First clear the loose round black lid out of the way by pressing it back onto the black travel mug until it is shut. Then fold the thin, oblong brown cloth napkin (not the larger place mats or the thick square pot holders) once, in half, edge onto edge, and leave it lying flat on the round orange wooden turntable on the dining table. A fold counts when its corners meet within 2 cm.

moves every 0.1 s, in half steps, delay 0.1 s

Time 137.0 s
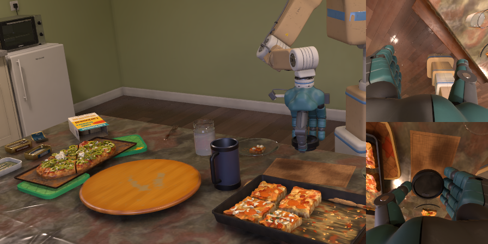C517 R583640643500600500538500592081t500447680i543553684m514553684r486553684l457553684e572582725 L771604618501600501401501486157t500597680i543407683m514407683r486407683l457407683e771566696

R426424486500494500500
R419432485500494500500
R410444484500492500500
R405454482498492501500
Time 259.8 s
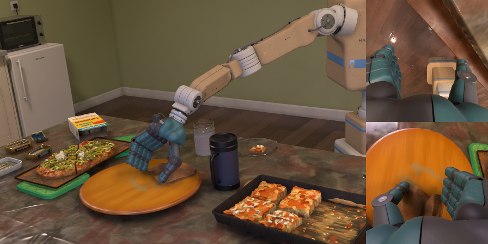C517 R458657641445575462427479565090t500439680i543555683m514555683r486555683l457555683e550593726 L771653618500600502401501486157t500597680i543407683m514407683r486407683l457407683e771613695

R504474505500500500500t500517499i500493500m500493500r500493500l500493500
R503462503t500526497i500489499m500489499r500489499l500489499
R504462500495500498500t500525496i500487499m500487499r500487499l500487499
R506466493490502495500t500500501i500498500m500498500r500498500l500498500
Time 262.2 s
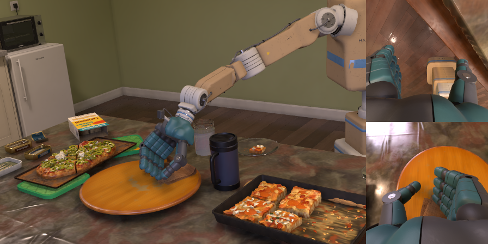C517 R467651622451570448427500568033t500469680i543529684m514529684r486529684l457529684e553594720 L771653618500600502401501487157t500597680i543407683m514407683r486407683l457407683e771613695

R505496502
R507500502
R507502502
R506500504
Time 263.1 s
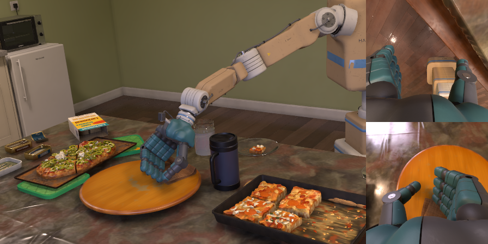C517 R467653621451570448427500568034t500469680i543529684m514529684r486529684l457529684e554595718 L771653618500600502401501487157t500597680i543407683m514407683r486407683l457407683e771613695

hold
R505494507
R505496507
hold
R504498505
hold
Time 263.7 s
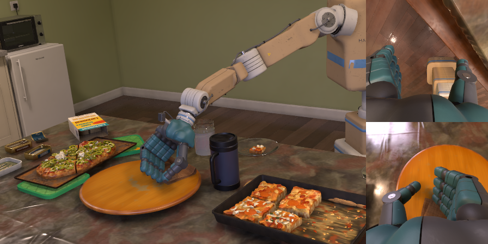C517 R467653621451570448427500568034t500469680i543529684m514529684r486529684l457529684e554595718 L771653618500600502401501487157t500597680i543407683m514407683r486407683l457407683e771613695

R507498506
hold
hold
Rl500499500
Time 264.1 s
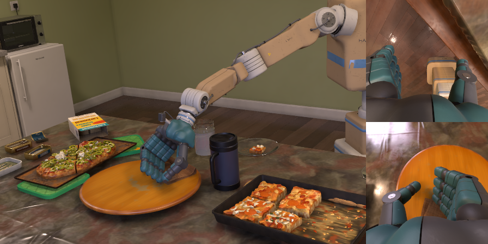C517 R467653621451570448427499568034t500469680i543529684m514529684r486529684l457529684e554595718 L771653618500600502401501487157t500597680i543407683m514407683r486407683l457407683e771613695

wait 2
R508498503
R511498500
R513498499
R514498499
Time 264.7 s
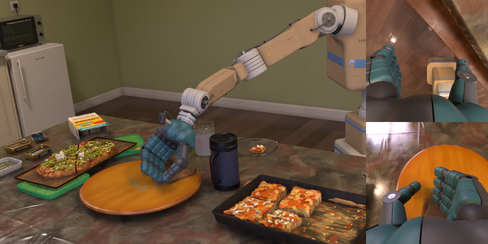C517 R467653621451570448427499568034t500469680i543529684m514529684r486529684l457529684e554595718 L771653618500600502401501487157t500597680i543407683m514407683r486407683l457407683e771613695

R513498501
R513498501
R515498500
R514496499
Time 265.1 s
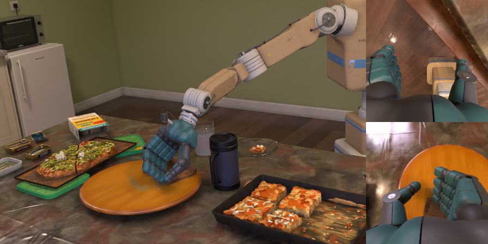C517 R469653620451570448427499568034t500469680i543529684m514529684r486529684l457529684e554596719 L771653618500600502401501487157t500597680i543407683m514407683r486407683l457407683e771613695

hold
hold
hold
R504476505t500504500i500495500m500495500r500495500l500495500
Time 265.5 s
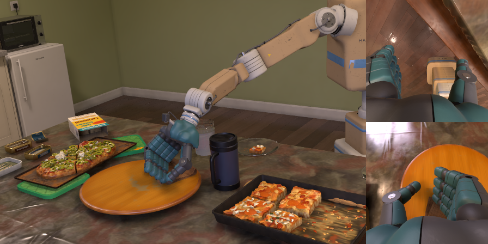C517 R470653619451570448427499568034t500469680i543529684m514529684r486529684l457529684e554596719 L771653618500600502401501487157t500597680i543407683m514407683r486407683l457407683e771613695

R505458507497502497500
R500452511492512490500i500495500m500495500r500495500l500495500
R500460515486522480500t500504500i500496500m500496500r500496500l500496500
R500470517482528475500t500501500i500499500m500499500r500499500l500499500
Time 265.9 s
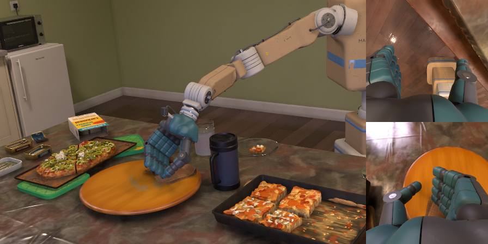C517 R470647620452571448431506572026t500472680i543524684m514524684r486524684l457524684e552592722 L771653618500600502401501487157t500597680i543407683m514407683r486407683l457407683e771613695

R499480520480532471500t500507498i500497499m500497499r500497499l500497499
R497486520477532470500t500499500i500499500m500499500r500499500l500499500
R497482520478532472500t500505498i500498499m500498499r500498499l500498499
R498484522478534472500t500500501i500500501m500500501r500500501l500500501
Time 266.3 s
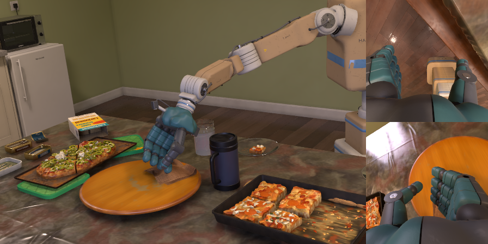C517 R469643623455573448454531583021t500475679i543522683m514522683r486522683l457522683e550589724 L771653618500600502401501487157t500597680i543407683m514407683r486407683l457407683e771613695

R500484522479534469500t500502500i500499500m500499500r500499500l500499500
R499484520477532470500t500505498i500498499m500498499r500498499l500498499
R499484520478532472500t500500501i500499500m500499500r500499500l500499500
R497486520480532471500t500499501i500501500m500501500r500501500l500501500
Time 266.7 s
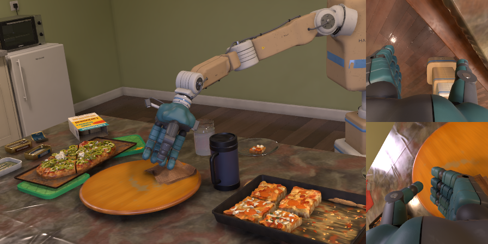C517 R468641627458574447485552584017t500477679i543520683m514520683r486520683l457520683e548586727 L771653618500600502401501487157t500597680i543407683m514407683r486407683l457407683e771613695

R497488520480532471500i500501501m500501501r500501501l500501501
R500494522477534470500
R500498522478534472500
R497498520478532472500
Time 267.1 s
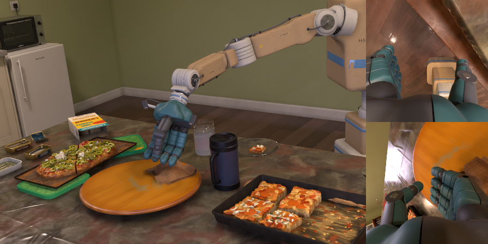C517 R467641630461574445519564574019t500476680i543521684m514521684r486521684l457521684e547584730 L771653618500600502401501487157t500597680i543407683m514407683r486407683l457407683e771613695

R499498520477532470500
R500498522479532469500
R500498522480532471500
R498500522478532472500
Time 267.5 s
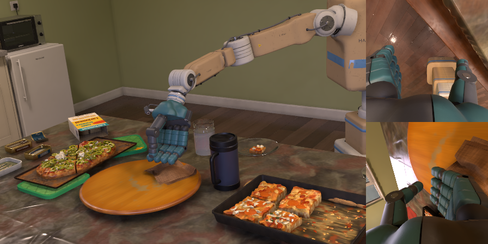C517 R466641633464574443550567555020t500476680i543521684m514521684r486521684l457521684e546583734 L771653618500600502401501487157t500597680i543407683m514407683r486407683l457407683e771613695

R499500520478532472500
R499504520481532473500
R500508517482528477500
R503514514488516485500
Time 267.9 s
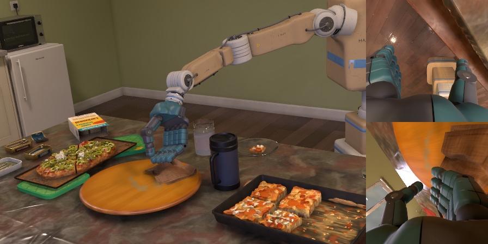C517 R465643636465572440574560529020t500476680i543521684m514521684r486521684l457521684e545583737 L771653618500600502401501487157t500597680i543407683m514407683r486407683l457407683e771613695

R503516507496506495500
R504516505
R506516504
R504514505
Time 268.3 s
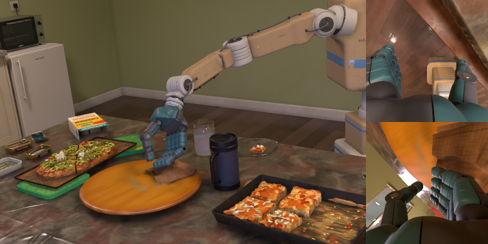C517 R465648637465572439578557523020t500476680i543521684m514521684r486521684l457521684e546586737 L771653618500600502401501487157t500597680i543407683m514407683r486407683l457407683e771613695

R504512505
R504512505
R504512505
R504506505
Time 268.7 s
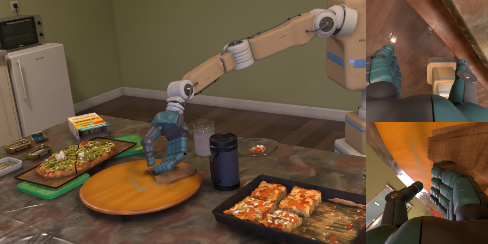C517 R465652637465572439578558523020t500476680i543521684m514521684r486521684l457521684e546589735 L771653618500600502401501487157t500597680i543407683m514407683r486407683l457407683e771613695

hold
hold
hold
hold
R499492509
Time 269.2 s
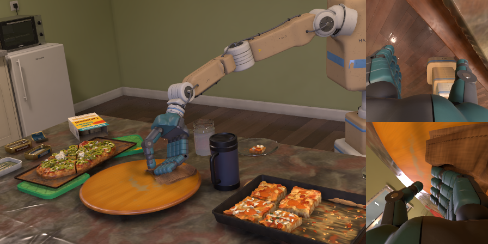C517 R465653637465572439578558523020t500476680i543521684m514521684r486521684l457521684e547589735 L771653618500600502401501487157t500597680i543407683m514407683r486407683l457407683e771613695

R497492514
R496492517
R496492517
R495492515
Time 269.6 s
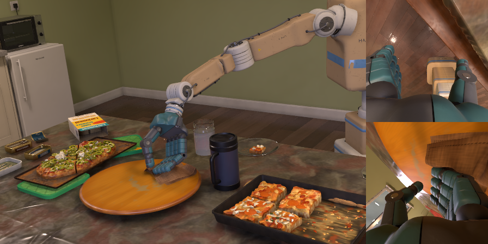C517 R464653639465572439578558523020t500476680i543521684m514521684r486521684l457521684e546589736 L771653618500600502401501487157t500597680i543407683m514407683r486407683l457407683e771613695

R497494514
R500494511
hold
hold
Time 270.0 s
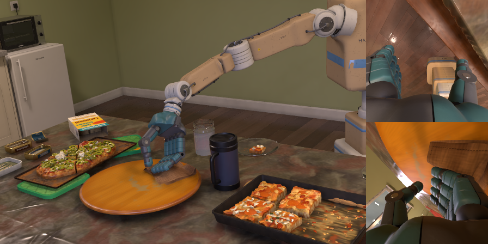C517 R463653641465572439578558523020t500476680i543521684m514521684r486521684l457521684e546589737 L771653618500600502401501487157t500597680i543407683m514407683r486407683l457407683e771613695

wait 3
R501494508
R499494513
R497496514
R497496514
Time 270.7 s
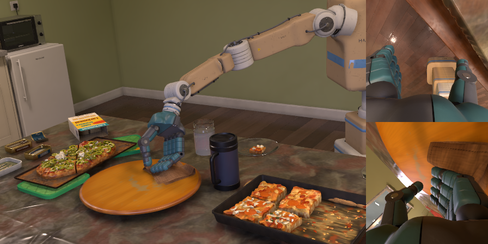C517 R462653642465572439578558523020t500476680i543521684m514521684r486521684l457521684e546588737 L771653618500600502401501487157t500597680i543407683m514407683r486407683l457407683e771613695

R499496513
R499492513
R501482508
R506474504
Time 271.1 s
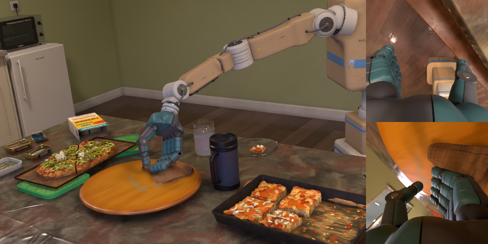C517 R461652644465572439578558523020t500476680i543521684m514521684r486521684l457521684e546588738 L771653618500600502401501487157t500597680i543407683m514407683r486407683l457407683e771613695

R506468504
R504468505
R504476505
hold
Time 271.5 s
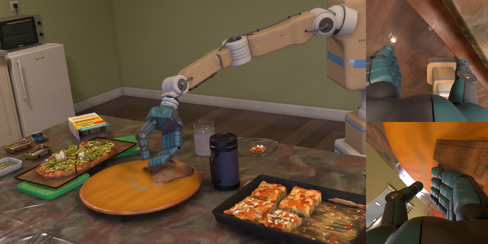C517 R461647643465572439578558523020t500476680i543521684m514521684r486521684l457521684e545584739 L771653618500600502401501487157t500597680i543407683m514407683r486407683l457407683e771613695

hold
hold
R517486504513490506500
R529478503526480511500
R538472502534474515500
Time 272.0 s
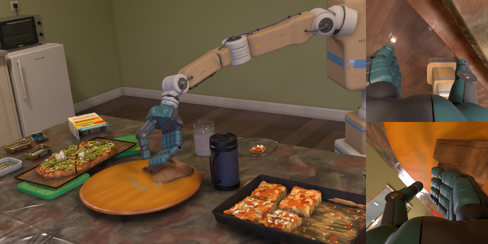C517 R463646643466575442575558531020t500476680i543521684m514521684r486521684l457521684e544582739 L771653618501600502401501487157t500597680i543407683m514407683r486407683l457407683e771613695

R540474504536474514500
R538478504536474514500
R540486504536472514500
R540494504536472514500
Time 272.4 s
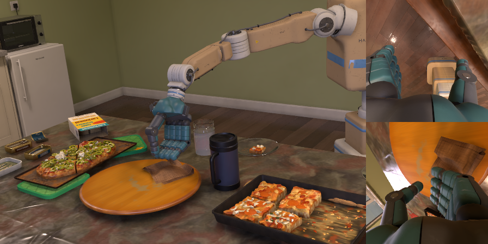C517 R470643644468584457560553560020t500476680i543521684m514521684r486521684l457521684e544578736 L771653618501600502401501487157t500597680i543407683m514407683r486407683l457407683e771613695

R538498502534474515500
R533504502529478512500
R529510503523482508500
R519516505515490505500
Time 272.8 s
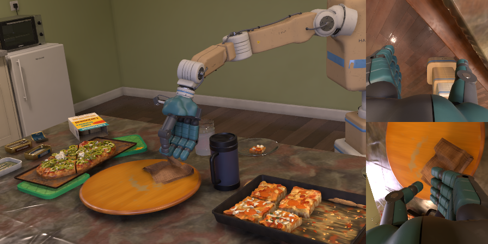C517 R477644644465590472542541581020t500476680i543521684m514521684r486521684l457521684e546581732 L771653618501600502401501487157t500597680i543407683m514407683r486407683l457407683e771613695

R510518505
R506518504
R502514506
R502508506
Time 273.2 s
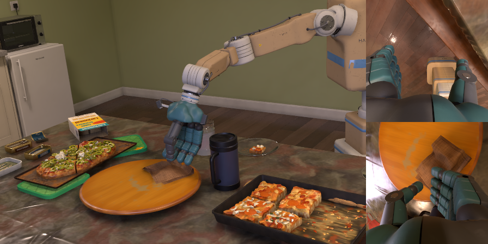C517 R479649644465590475539538584020t500476680i543521684m514521684r486521684l457521684e546584731 L771653618501600502401501487157t500597680i543407683m514407683r486407683l457407683e771613695

hold
hold
hold
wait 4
R502498506
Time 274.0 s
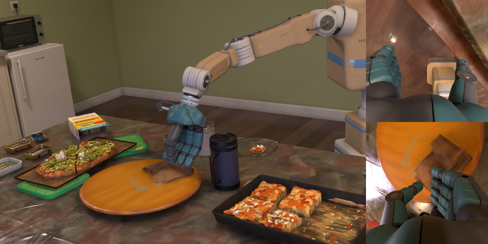C517 R479650644465590475539538584020t500476680i543521684m514521684r486521684l457521684e547585731 L771653618500600502401501486157t500597680i543407683m514407683r486407683l457407683e771613695

R505502507
R510504509
R513504510
R514502509
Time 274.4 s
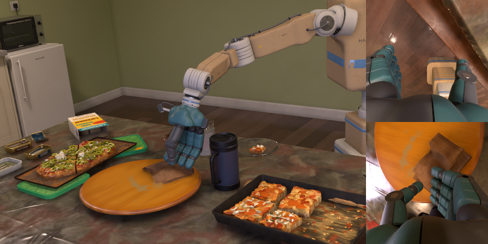C517 R480652644465590475539538584020t500476680i543521684m514521684r486521684l457521684e546585733 L771653618500600502401501487157t500597680i543407683m514407683r486407683l457407683e771613695

R514502509
R514500509
R515500511
R513498512
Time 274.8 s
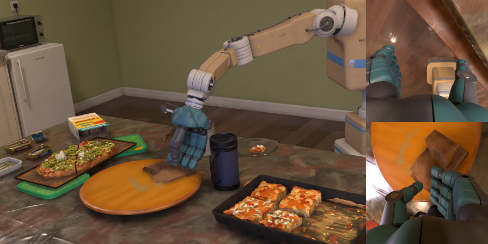C517 R483653646465590475539538584020t500476680i543521684m514521684r486521684l457521684e545584736 L771653618500600502401501487157t500597680i543407683m514407683r486407683l457407683e771613695

R513496510
hold
hold
hold
hold
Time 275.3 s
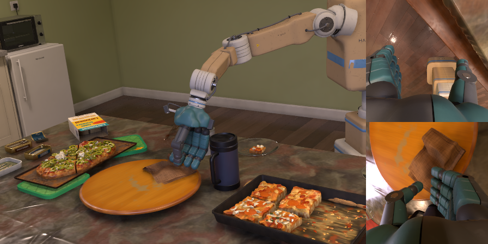C517 R484654646465590475539538584020t500476680i543521684m514521684r486521684l457521684e545583737 L771653618500600502401501487157t500597680i543407683m514407683r486407683l457407683e771613695

R504498505
R504500505
R507500506
R511498506
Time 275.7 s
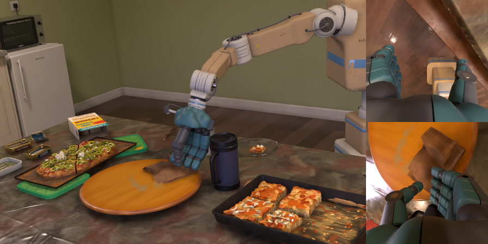C517 R485655647465590475539538584020t500476680i543521684m514521684r486521684l457521684e545584738 L771653618500600502401501487157t500597680i543407683m514407683r486407683l457407683e771613695

R514496507
R512496508
hold
R504496505
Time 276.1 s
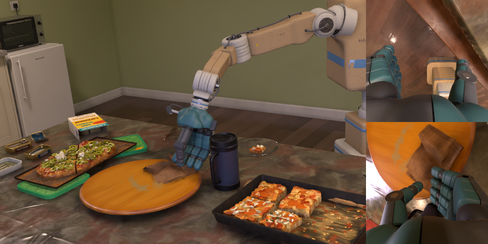C517 R487655647465590475539538584020t500476680i543521684m514521684r486521684l457521684e544583739 L771653618500600502401501486157t500597680i543407683m514407683r486407683l457407683e771613695

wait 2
R501484504
R500474504
R492468501
R480468497
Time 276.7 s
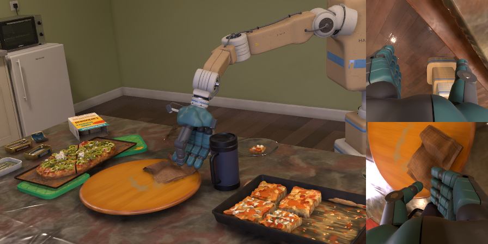C517 R486652647465590475539538584020t500476680i543521684m514521684r486521684l457521684e544581739 L771653618500600502401501487157t500597680i543407683m514407683r486407683l457407683e771613695

R465472494
R459480495
R476490499
R494494502
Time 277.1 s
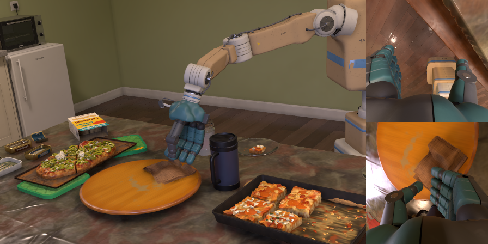C517 R479648645466591475540538584020t500476680i543521684m514521684r486521684l457521684e546583732 L771653618501600502401501487157t500597680i543407683m514407683r486407683l457407683e771613695

hold
hold
hold
hold
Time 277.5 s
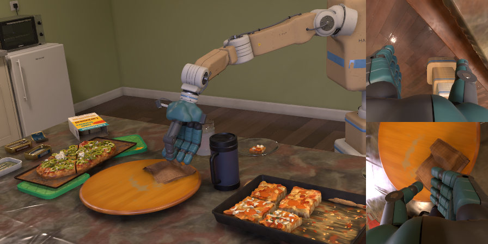C517 R478648645465590475539538584020t500476680i543521684m514521684r486521684l457521684e546583733 L771653618500600502401501486157t500597680i543407683m514407683r486407683l457407683e771613695

hold
R502494506501492504500
R501496508506486509500t500497500i500503500m500503500r500503500l500503500
R499496509509480512500
R498496507512472515500
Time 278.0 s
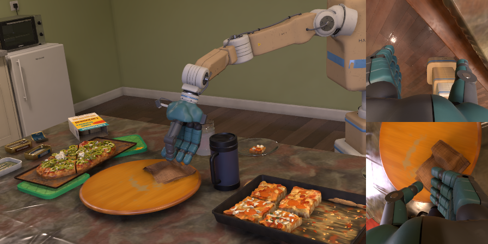C517 R478648645463590475532537587021t500475680i543522684m514522684r486522684l457522684e545582734 L771653618500600502401501487157t500597680i543407683m514407683r486407683l457407683e771613695

R497496508513470516500t500496500i500504500m500504500r500504500l500504500
R495496510512470515500t500497500i500502500m500502500r500502500l500502500
R497496510512470515500t500494500i500505500m500505500r500505500l500505500
R497496510513470516500t500497500i500502500m500502500r500502500l500502500
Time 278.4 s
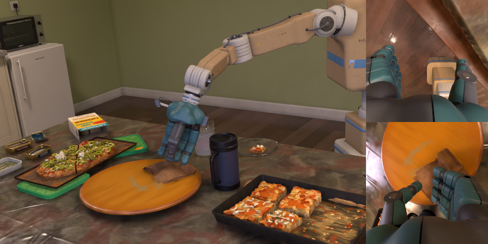C517 R477648646459588475507530595028t500472680i543526684m514526684r486526684l457526684e545582736 L771653618500600502401501487157t500597680i543407683m514407683r486407683l457407683e771613695

R497498508511470517500t500494500i500506500m500506500r500506500l500506500
R497498508510470515500t500498500i500502500m500502500r500502500l500502500
R495496510512470515500t500493500i500506500m500506500r500506500l500506500
R495494510513470516500t500498500i500501500m500501500r500501500l500501500
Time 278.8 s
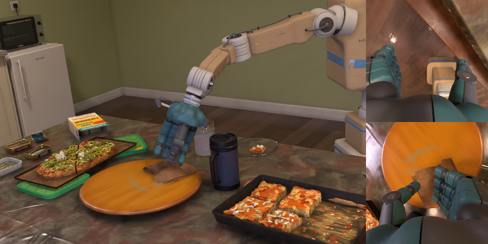C517 R475649647454585473481520596037t500467680i543530684m514530684r486530684l457530684e544581739 L771653618500600502401501487157t500597680i543407683m514407683r486407683l457407683e771613695

R497496510513470516500t500493500i500506500m500506500r500506500l500506500
R497496510513470516500t500498500i500501500m500501500r500501500l500501500
R495496509510470515500t500493500i500507500m500507500r500507500l500507500
R495496510512470515500t500498500i500501500m500501500r500501500l500501500
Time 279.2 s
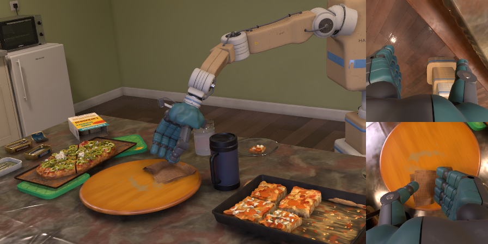C517 R474649648451582471458507590045t500463680i543534684m514534684r486534684l457534684e543580742 L771653618500600502401501487157t500597680i543407683m514407683r486407683l457407683e771613695

R497498510512470515500t500493500i500507500m500507500r500507500l500507500
R497496508512472515500t500493500
R495496510512472515500t500494500
R495496510510472515500
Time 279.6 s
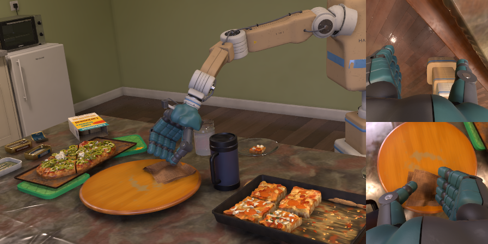C517 R473650649449579468439492579057t500458680i543540684m514540684r486540684l457540684e543578744 L771653618500600502401501487157t500597680i543407683m514407683r486407683l457407683e771613695

R488504513507480512500i500502500m500502500r500502500l500502500
R483508517505488507500
R488506513
hold
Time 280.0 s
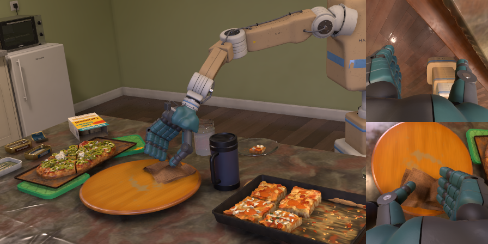C517 R469652651448578465429484569061t500455680i543542684m514542684r486542684l457542684e543579746 L771653618500600502401501487157t500597680i543407683m514407683r486407683l457407683e771613695

hold
hold
hold
hold
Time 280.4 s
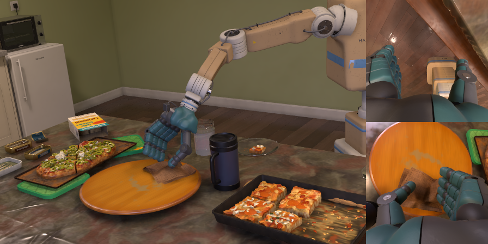C517 R469652651448578465429484569061t500455680i543542684m514542684r486542684l457542684e543579746 L771653618500600502401501487157t500597680i543407683m514407683r486407683l457407683e771613695

R505502502
R509508501
R511510500
R509508501
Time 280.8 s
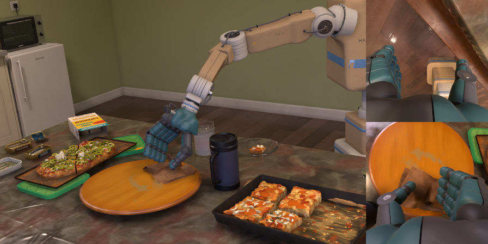C517 R470654651448578465430484569061t500455680i543542684m514542684r486542684l457542684e543581746 L771653618501600502401501487157t500597680i543407683m514407683r486407683l457407683e771613695

R507504502
R506500504
R508498510
R511496517
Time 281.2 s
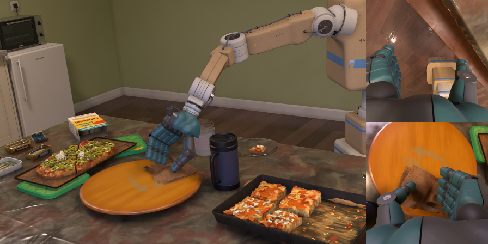C517 R471656651448578465430484569061t500455680i543542684m514542684r486542684l457542684e543582746 L771653618500600502401501487157t500597680i543407683m514407683r486407683l457407683e771613695

R513494521
R513494523l500500499
R515494522
R515494522
